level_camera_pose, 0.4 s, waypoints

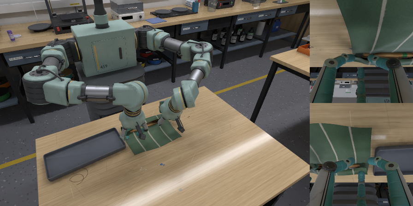R -96 582 560, -12 96 24, -99 -13 4, 37, tips 0 -26 147, 23 13 147, -23 13 146. L 40 591 667, -25 82 51, -59 29 -75, 37, tips 0 27 147, 23 -13 147, -23 -13 146. Base. Camera 628, 0 61 79, 100 0 0
R476645390488596524401487504037t500500500i500500500m500500500 L510648417475582551441529425037t500500500i500500500m500500500 B500500500

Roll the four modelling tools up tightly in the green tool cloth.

R476646390488596524401487504037i501500500m499501500 L511647414478587544442524422037i499500500m499500500
